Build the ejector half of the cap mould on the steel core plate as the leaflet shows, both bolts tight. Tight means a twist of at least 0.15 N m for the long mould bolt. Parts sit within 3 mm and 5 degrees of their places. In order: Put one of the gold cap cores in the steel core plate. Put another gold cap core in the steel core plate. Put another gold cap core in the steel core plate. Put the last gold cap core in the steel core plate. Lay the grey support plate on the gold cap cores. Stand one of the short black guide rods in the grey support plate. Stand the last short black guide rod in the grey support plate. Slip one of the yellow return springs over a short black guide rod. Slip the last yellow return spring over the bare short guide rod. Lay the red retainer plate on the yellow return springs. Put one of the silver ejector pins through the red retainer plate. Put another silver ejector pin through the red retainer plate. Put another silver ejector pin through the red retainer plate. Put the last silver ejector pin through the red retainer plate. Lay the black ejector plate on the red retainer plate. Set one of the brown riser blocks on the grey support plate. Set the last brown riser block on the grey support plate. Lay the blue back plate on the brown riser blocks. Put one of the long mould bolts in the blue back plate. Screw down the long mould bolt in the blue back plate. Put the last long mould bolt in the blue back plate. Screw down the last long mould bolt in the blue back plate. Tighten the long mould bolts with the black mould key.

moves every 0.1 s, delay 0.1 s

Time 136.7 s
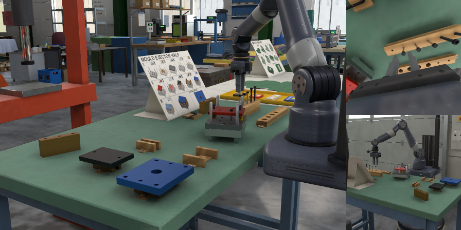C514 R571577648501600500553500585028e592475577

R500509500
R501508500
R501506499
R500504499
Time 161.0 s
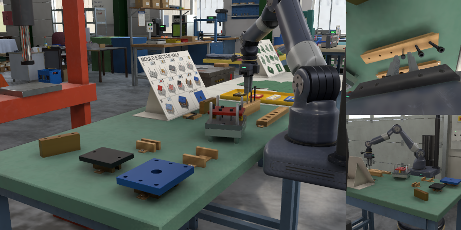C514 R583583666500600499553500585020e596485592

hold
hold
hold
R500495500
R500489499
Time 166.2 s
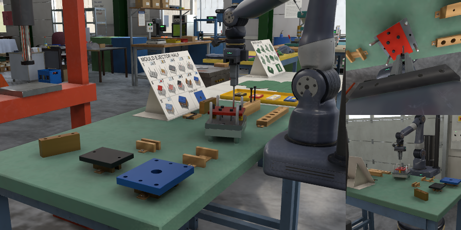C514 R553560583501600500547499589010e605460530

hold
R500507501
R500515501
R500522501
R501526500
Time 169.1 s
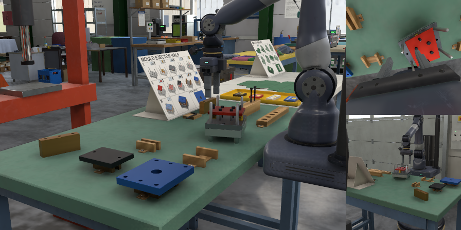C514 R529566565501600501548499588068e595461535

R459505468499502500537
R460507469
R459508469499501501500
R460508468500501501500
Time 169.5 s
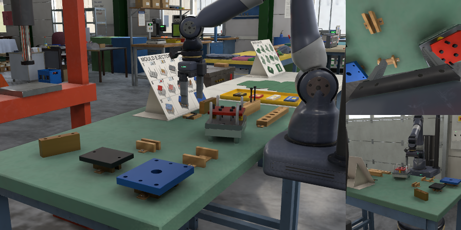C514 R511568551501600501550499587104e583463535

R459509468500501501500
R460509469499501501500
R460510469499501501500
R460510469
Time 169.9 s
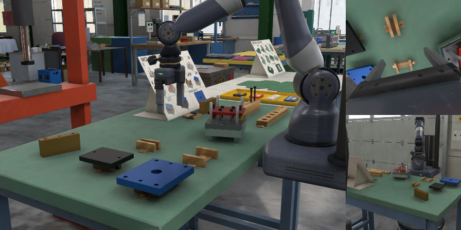C514 R494572538501600501551499586109e568468533

R460511468500502500500
R460511469
R461512469
R461512470499501501500
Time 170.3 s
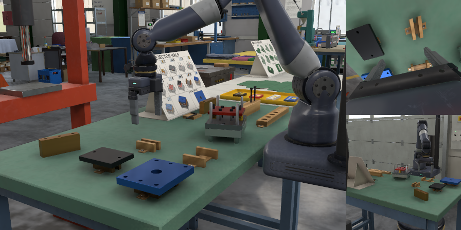C514 R476577524501600501553498585109e553477528

R462513470
R462514470500501501500
R464517471500501501500
R468519474
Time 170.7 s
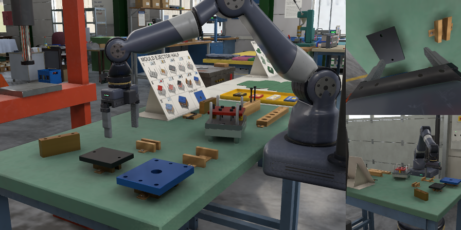C514 R459583511501600501555499584109e538490522

R477518482499501501500
R488515491
R496508497
R500502499
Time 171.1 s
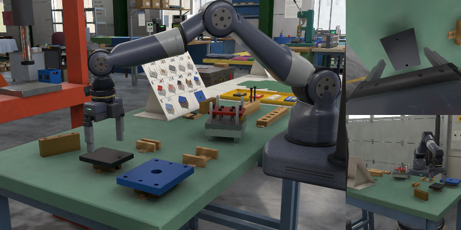C514 R450591505501600501555499583109e529503518

hold
R501499500
R501500500
R502506500
R503513500
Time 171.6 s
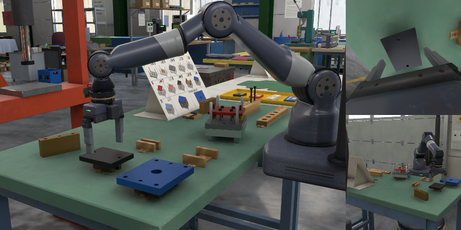C514 R450591504500600500555500583109e529503518

R503515500
R501512500
R501508500
R501505500
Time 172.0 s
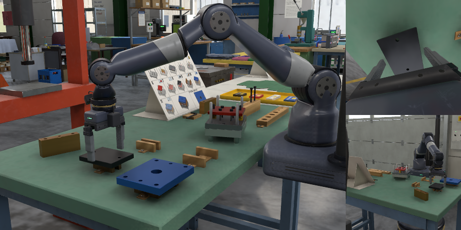C514 R450597504500600500555500583109e528505517

R501502500
R501501501
R501500501
R501499500500499500476
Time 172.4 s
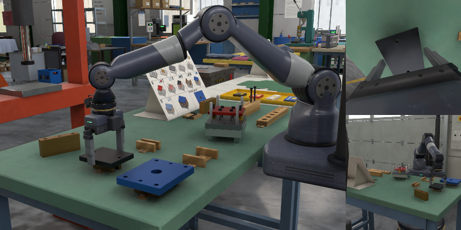C514 R450599504500600500555500583109e527506517

R502499500
hold
hold
hold
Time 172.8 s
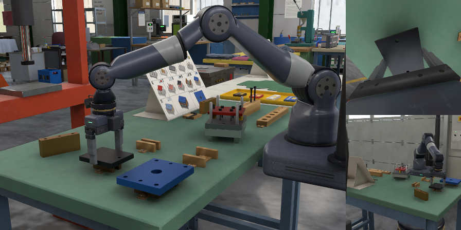C514 R450599504500600500555500584096e527506517

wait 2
R501496500
R501492500
R501483500
R501478501
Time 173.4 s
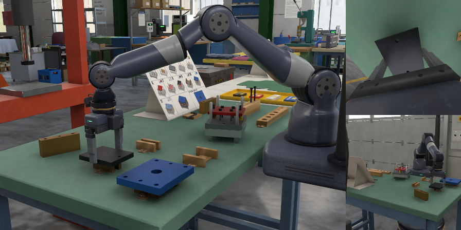C514 R450598504500600500555499584096e528506517

R501479501
R501484500
R501490500
hold
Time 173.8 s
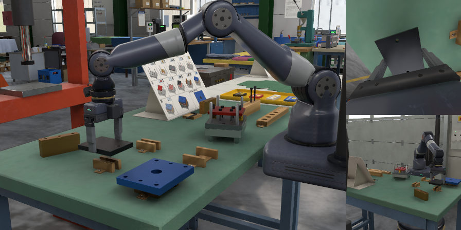C514 R450590504500600500555500584096e529503517

hold
hold
hold
R502498500
hold
R502497500
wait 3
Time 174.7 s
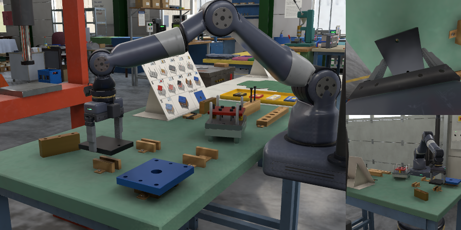C514 R450590504500600500555500584096e530502517

R506490504
R512482509
R524477518500498500500
R535477527501497500500
R540479532501497500500
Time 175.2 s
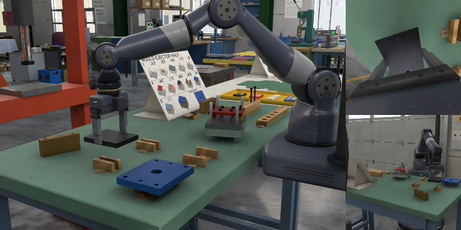C514 R455585508500600500554500584096e535495520

R543481534500497500500
R544483534500496499500
R543485534500496499500
R543486534500496500500
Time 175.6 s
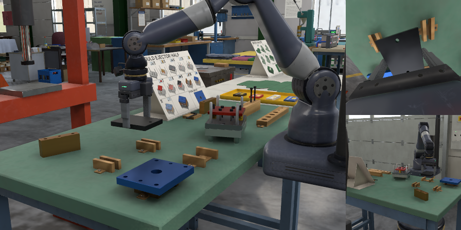C514 R473577522500600501549500587096e550480526

R544487535500497500500
R544487535501497499500
R544488535501496499500
R544489535500496500500
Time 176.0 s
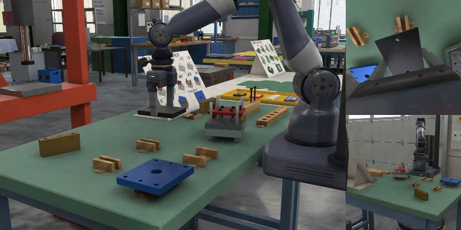C514 R491572536500600501545500590096e565470532

R544489535500496500500
R543490534500497499500
R544491535500497499500
R544493536501496500500
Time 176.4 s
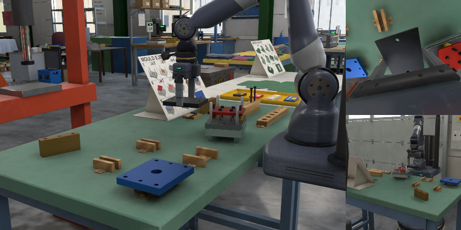C514 R510568551500600500539500592096e581464535

R543494535501496500500
R543496535500497499500
R543499535500497499500
R542505535501496499500
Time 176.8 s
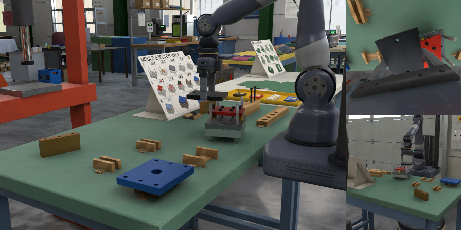C514 R529566565500600500534500594096e594461535

R538511531501496499500
R527515522
R514516512
R505510505
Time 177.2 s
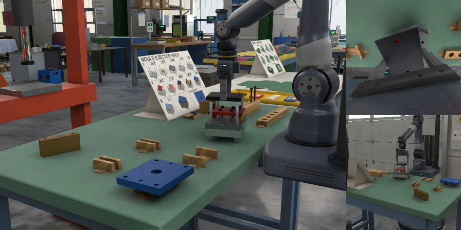C514 R545571578500600500530500595096e599461535

hold
hold
hold
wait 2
R499499501
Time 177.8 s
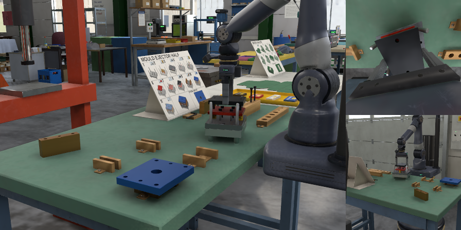C514 R547574579501600500530499596096e597461537

hold
hold
hold
R500501500
R500504499500499501500
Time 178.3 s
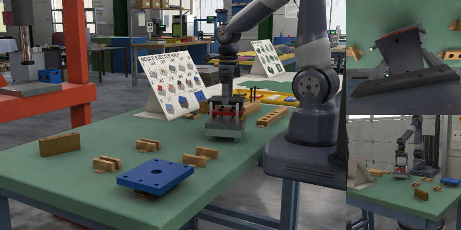C514 R546574579501600500530499595096e597461537

R501506499
R501507500
R501508500
R500508500
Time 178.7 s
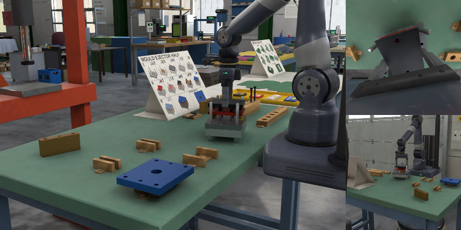C514 R546577579500600500529500596096e595461538

R500507501
R500504501
R501501500
hold
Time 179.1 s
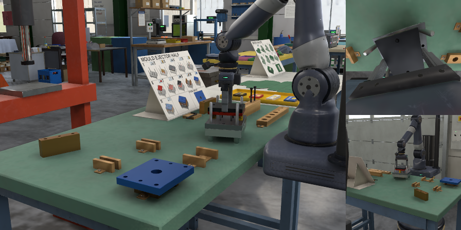C514 R546580579500600500529500596096e593462540

hold
hold
R500500500500500500514
R500500500500500500511
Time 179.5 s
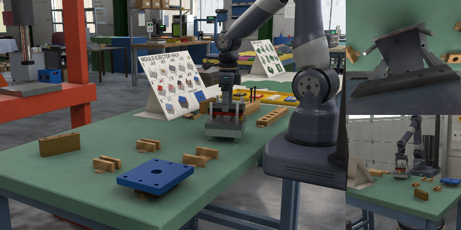C514 R546580579500600500529500596096e593462540

hold
hold
R501495500
R501488500
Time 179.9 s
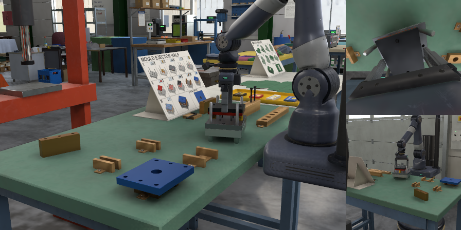C514 R546580579501600500529500596107e593462540

R500479506500498500500
R499471515500495500500
R499473527500491500460
R498481540500486500460
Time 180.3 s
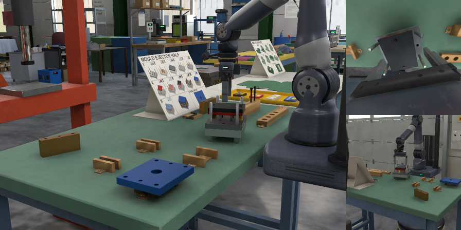C514 R546570583500600500524500597107e597461537

R496490548500483500460
R496497551500482500500
R497501550501482499500
R497504551501482500500
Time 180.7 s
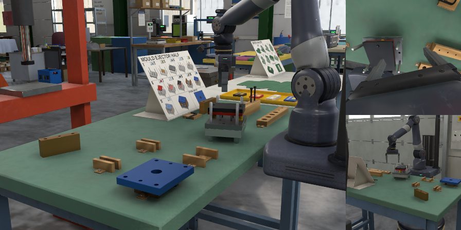C514 R545567603500600499499501600103e592463546

R496506551501482500460
R496507550501482500460
R496508550501482500466
R497509551500482500500
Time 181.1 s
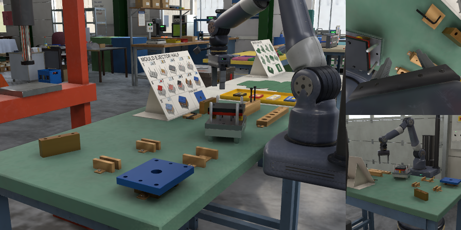C514 R544569626501600500472500596067e585468561

R497510550500482500500
R496510548501482500500
R496511549501482501500
R497512549501483501500
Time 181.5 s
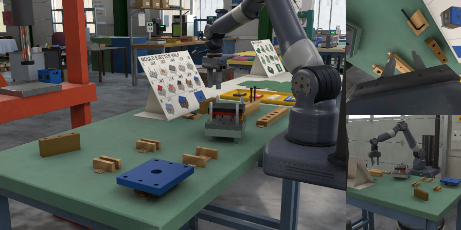C514 R543574647501600500447501585046e580478577

R497513548501483500500
R496514548501483500500
R496517547501483500500
R497520545501484500500
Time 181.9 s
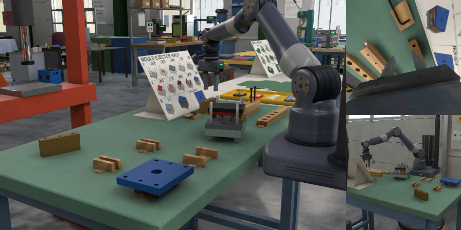C514 R542580668501600500427501568046e576493593

R498520535501487500500
R499519522500492500500
R499511509500497501500
R500504502501499501500
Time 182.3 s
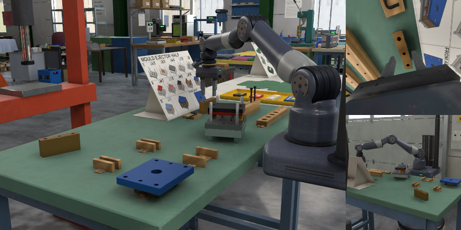C514 R541589681501600499417501555046e574511605

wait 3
R500499499
hold
R500498498
hold
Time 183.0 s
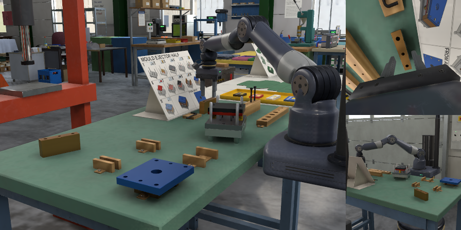C514 R541590682500600500416500555046e574512605

hold
hold
R501504498
R501508498
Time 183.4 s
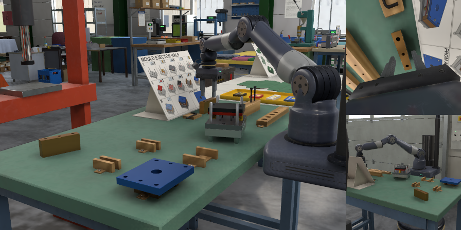C514 R541589681500600500416500555046e574511605

R501508499
R501506500
R501505499
R501503499
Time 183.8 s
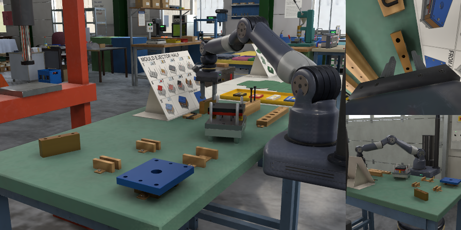C514 R541593681500600500416500555046e574512606

R500502499
hold
hold
R501499499500500500460
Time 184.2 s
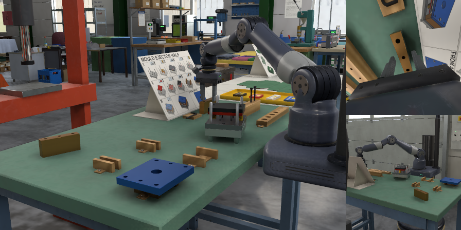C514 R541594681500600500416500555046e573513606

R501499499500500500460
R501499499500500500460
R500499499500500500466
hold
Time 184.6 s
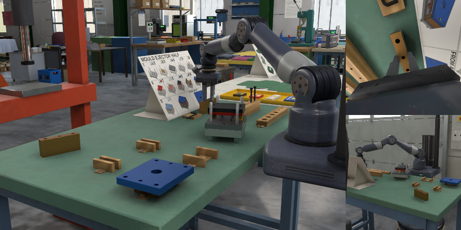C514 R541594681501600500416500555026e574513606

hold
hold
R501496499
R501492499
R501484499
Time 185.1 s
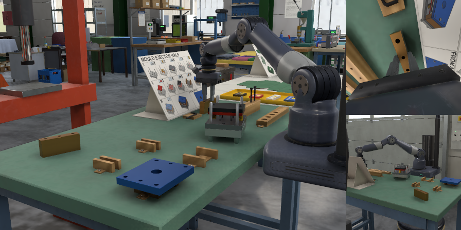C514 R541594681501600500416501555026e573513606

R501478499
R500478500
R500483499
R500490499
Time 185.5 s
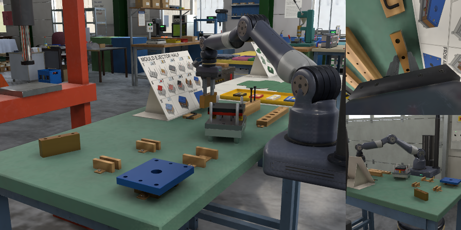C514 R541587681501600500417501555026e574511605

hold
hold
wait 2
R501491496500502500500
R502483490500504500500
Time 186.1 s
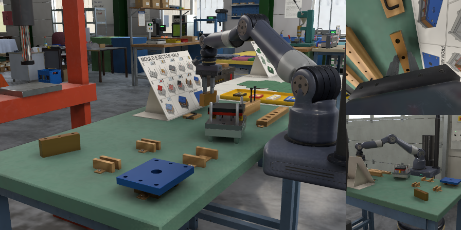C514 R541585681501600500416500555026e574510604

R504475477501509500500
R506472464500515500500
R506473456500518500500
R507477454500519500500
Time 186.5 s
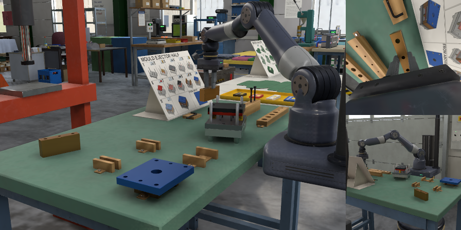C514 R542577672500600500425500566026e576497597

R507479453500519500500
R507480452499520500500
R507481451499521500500
R507482451499520500500
